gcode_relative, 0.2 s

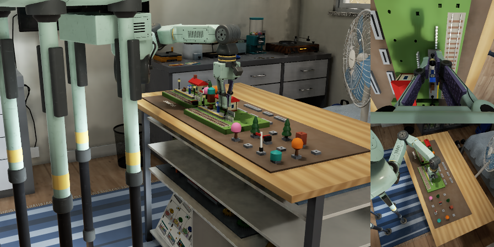R 544 -133 85, 0 0 -100, -95 30 0, 10. Base. Camera -673 -1133 478, 68 67 -29, 70 -71 0

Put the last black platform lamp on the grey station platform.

G91 G1 X-0.1 Y-0.3 Z2.1 A0.0 B0.0 C0.0 S0.4
